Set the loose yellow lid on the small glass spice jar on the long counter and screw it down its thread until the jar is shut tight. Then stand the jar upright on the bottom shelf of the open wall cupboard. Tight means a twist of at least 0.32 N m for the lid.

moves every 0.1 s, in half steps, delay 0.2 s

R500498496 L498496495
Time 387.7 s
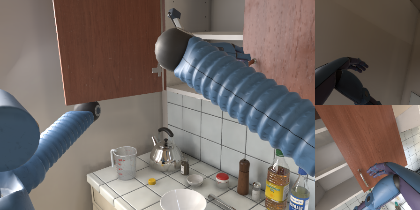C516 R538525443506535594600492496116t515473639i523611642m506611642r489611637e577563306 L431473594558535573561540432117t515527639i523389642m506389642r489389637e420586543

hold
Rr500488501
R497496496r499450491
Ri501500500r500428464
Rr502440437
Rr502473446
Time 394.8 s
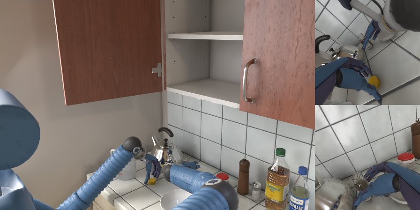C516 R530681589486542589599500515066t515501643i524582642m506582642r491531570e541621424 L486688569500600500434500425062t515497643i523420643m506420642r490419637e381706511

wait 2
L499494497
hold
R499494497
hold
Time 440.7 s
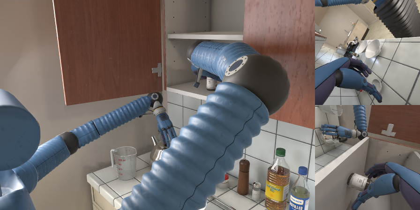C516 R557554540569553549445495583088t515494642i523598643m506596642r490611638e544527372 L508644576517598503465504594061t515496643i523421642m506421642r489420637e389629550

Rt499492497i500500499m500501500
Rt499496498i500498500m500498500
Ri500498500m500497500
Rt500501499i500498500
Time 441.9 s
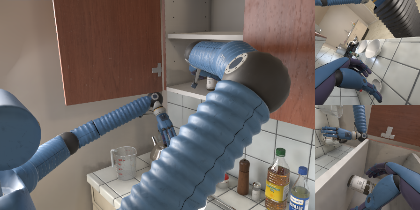C516 R554555538569553549445495583100t515484641i523599642m506600642r490611638e543525370 L508644576517598503465504594061t515496643i523421642m506421642r489420637e389629550

R438496455488492493500e485480485
R427496450482488491500e490484485
R423496445480484487500e492486485
R424498443478484486500
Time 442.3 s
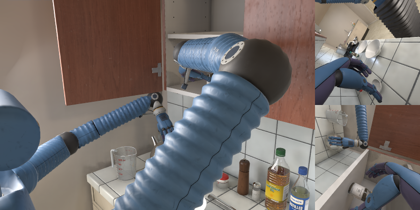C516 R543554530569553549442501581100t515484641i523599642m506600642r490611638e540519364 L508644576517598503465504594061t515496643i523421642m506421642r489420637e389629550

R427496445478484486500
R439496454482486488500
R454496467486490492500
R475496480
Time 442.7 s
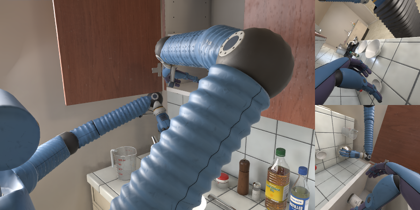C516 R527554518569552549434520572100t515484641i523599642m506600642r490611638e538515358 L508643576517598503465504594061t515496643i523421642m506421642r489420637e389629550

hold
R500496496498500499500
hold
R500496496500500500500
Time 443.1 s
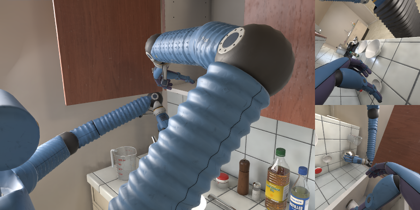C516 R521554514569553549431527568100t515484641i523599642m506600642r490611638e538514356 L508644576517598503465504594061t515496643i523421642m506421642r489420637e390629550

hold
hold
hold
Rr500499500
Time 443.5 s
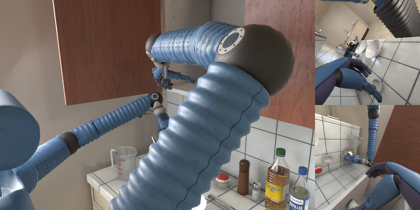C516 R521554514569553549432527568100t515484641i523599642m506600642r490611638e538514357 L508644576517598503465504594061t515496643i523421642m506421642r489420637e390629550

Rr500498500
Rr500497500
Rr500497500
Rr500497500
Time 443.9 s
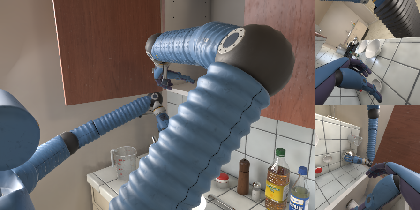C516 R521554514569553549432527568100t515484641i523599642m506600642r490610638e538514357 L508644576517598503465504594061t515496643i523421642m506421642r489420637e390629550

Rr500497500
hold
Rr500498500
Rr500497500
Rr500497500
Rr500497500
Rr500497500
done
